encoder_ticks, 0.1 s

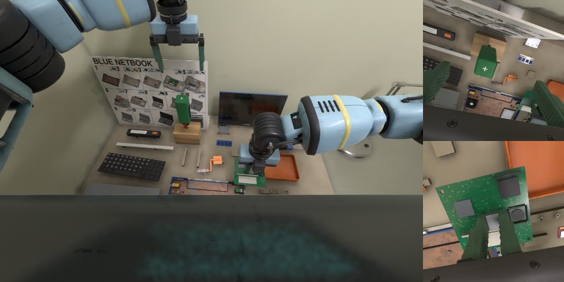R joints 97 35 -111 117 -105 71 -90, 359 -139 897, 0 -1 -100, -9 -100 1, 15. L joints 111 11 -89 56 -83 98 -134, 579 90 1144, 0 0 -100, 0 -100 0, 110. Torso joints 503. Base. Head 0 54. Camera 106 0 1417, 58 0 -81, 0 -100 0
3148,2450,787,3380,854,2861,1030,15,3316,2171,1037,2682,1099,3165,518,110,503,0,0,2048,2047,2667

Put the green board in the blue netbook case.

3130,2368,796,3405,835,2882,1138,0,3315,2171,1037,2680,1099,3164,517,110,503,0,0,2048,2047,2667
